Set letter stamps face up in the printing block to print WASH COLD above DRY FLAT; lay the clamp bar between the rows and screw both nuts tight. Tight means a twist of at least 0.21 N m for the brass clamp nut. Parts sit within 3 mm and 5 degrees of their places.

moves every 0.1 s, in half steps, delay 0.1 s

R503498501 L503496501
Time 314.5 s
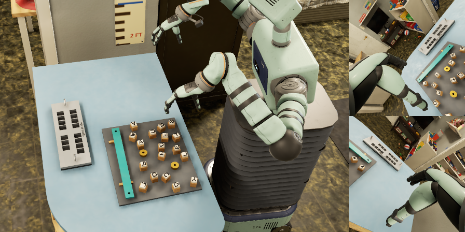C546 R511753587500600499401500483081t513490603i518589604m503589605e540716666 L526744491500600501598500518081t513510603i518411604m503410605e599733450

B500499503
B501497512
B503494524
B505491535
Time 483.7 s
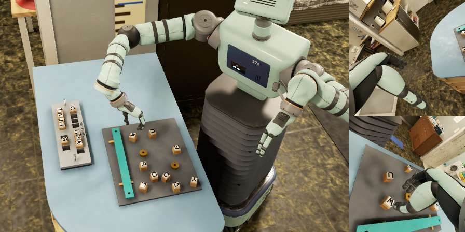C546 R486805526500600500595500469034t513516605i518562605m504563605e475760602 L590744460500600501561500579081t513510603i518411604m503410605e672732478

R501512502502500499500
R498520501
R498526501
R503532501
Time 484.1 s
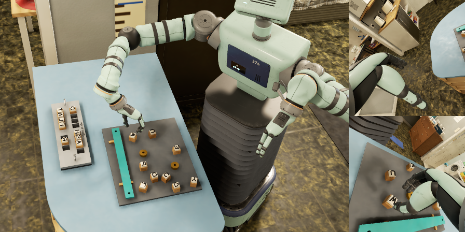C546 R485809525500600501595500469034t513516605i518562605m504563605e475762601 L590744460500600501561500579081t513510603i518411604m503410605e672732478

R503536503
R501534504
R501530502
R503522501499500498500
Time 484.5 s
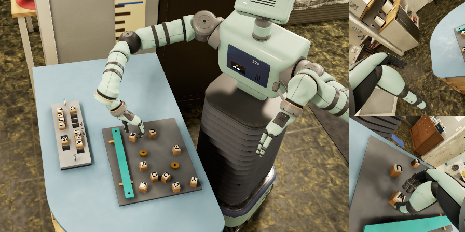C546 R485817526500600501595500469034t513516605i518562605m504563605e476766601 L590744460500600501561500579081t513510603i518411604m503410605e672732478

R500514500
hold
hold
hold
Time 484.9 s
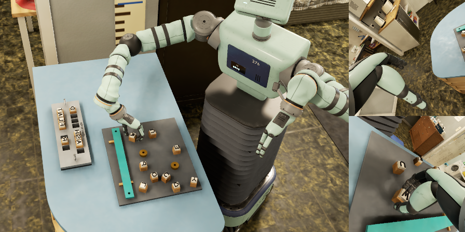C546 R485820525501600501595499469034t513516605i518562605m504563605e476769600 L590744460500600501561500579081t513510603i518411604m503410605e672732478

Rt500506500i499496500m500495500
hold
Rt500506500i500496500m500495500
Rt500505500i500496500m500495500
Rt500505500i500496500m500495500
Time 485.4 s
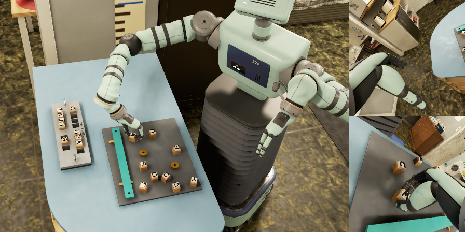C546 R485820525501600501595499469025t513521605i518558605m504558605e476769600 L590744460500600501561500579081t513510603i518411604m503410605e672732478

Rt500499500i500498500m499500500
Rt500508498i500497499m500498499
Rt501516495i500492498m500496498
Rt502522492i500489496m501493497
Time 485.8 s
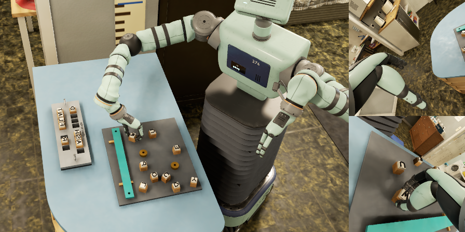C546 R485820525501600501595499469023t513522605i518557605m503557605e476769600 L590744460500600501561500579081t513510603i518411604m503410605e672732478

Rt502520493
Ri499487496m500492497
R501490504
R501474502
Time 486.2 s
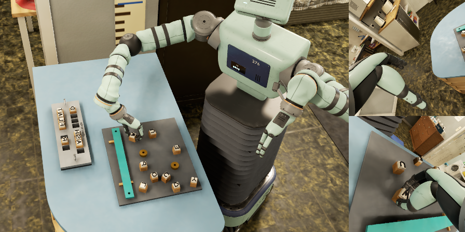C546 R485820525501600501595499469021t513524604i518557605m504557605e476769600 L590744460500600501561500579081t513510603i518411604m503410605e672732478

R501456502
R499440504501502502500
R494442500500512500500e495464504
R486460494500524500500
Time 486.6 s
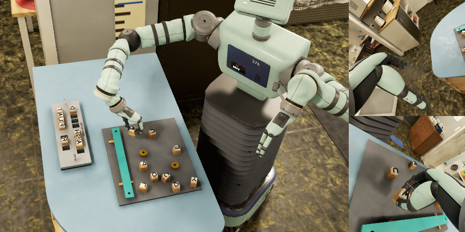C546 R485810525500600501594500467020t513524604i517557605m503557605e475764601 L590744459500600501561500579081t513510603i518411604m503410605e672732478

R481478492500532500500
R478490490500536500500
R479496492498536501500
R479496492498536501500
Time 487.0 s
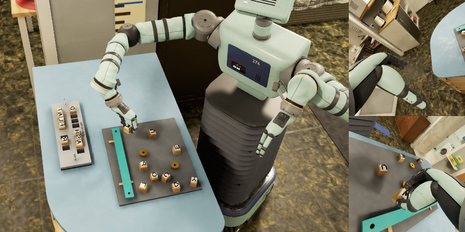C546 R480806523501600501583500444020t513524604i517557605m503557605e474760604 L590744460500600501561500579081t513510603i518411604m503410605e672732478

R477496493500536500500
R479496492500536500500
R479496492499536503500
R479496492499536503500
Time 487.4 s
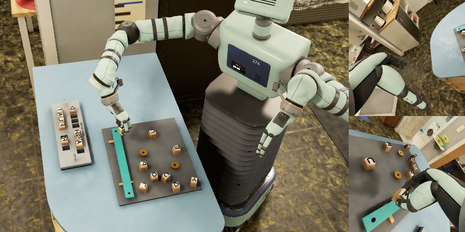C546 R475806521501600501564500423020t513524604i517557605m503557605e474759607 L590744460500600501561500579081t513510603i518411604m503410605e672732478

R479498492498536501500
R479496492498536501500
R479496494500536500500
R481496492500536500500t500519494
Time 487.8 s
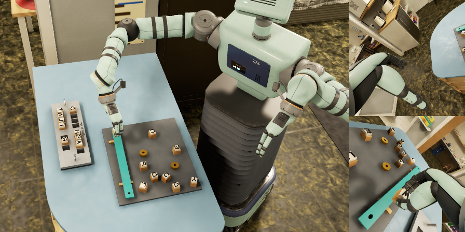C546 R470806518501600500540500409020t513524604i517557605m503557605e473758610 L590744460500600501561500579081t513510603i518411604m503410605e672732478

R481496492498536501500
R479496492498536501500
R477496493499536503500
R479496492499536503500e500484494
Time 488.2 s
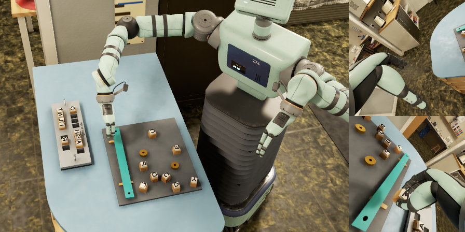C546 R464806516501600500513500401021t512523604i517556605m503557605e473756611 L590744460500600501561500579081t513510603i518411604m503410605e672732478

R481498492500536500500
R481496492500536500500
R479496492500536500500
R479496492498536501500
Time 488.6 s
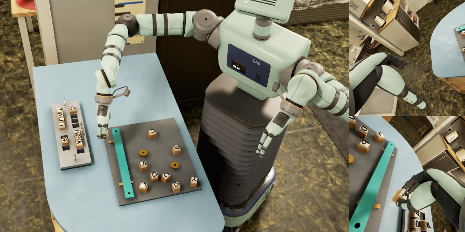C546 R459806514501600500485500401021t512523604i517556605m503557605e473753610 L590744460500600501561500579081t513510603i518411604m503410605e672732478

R479498492499536503500
R479496492501536502500
R479496492500536500500
R479496492500536500500t503520494
